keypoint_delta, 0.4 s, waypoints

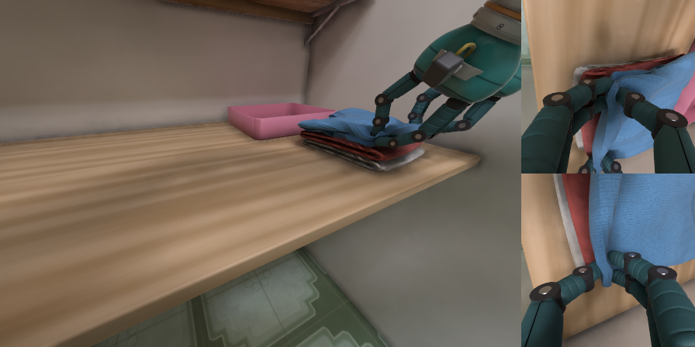R 331 85 369, -33 86 39, -42 -50 76, 3, tips 0 -12 145, 12 7 147, -12 8 146. L 215 85 298, -20 86 46, -49 -50 72, 2, tips 0 15 146, 12 -3 147, -12 -5 147. Base. Head 2 28. Camera 951, 0 47 88, 100 0 0

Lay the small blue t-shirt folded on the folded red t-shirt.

R503502498498497503501502497t500513494i500487494m500491496 L503500494502503496498498502t500485494i500512495m500510495 B500500500 E500500
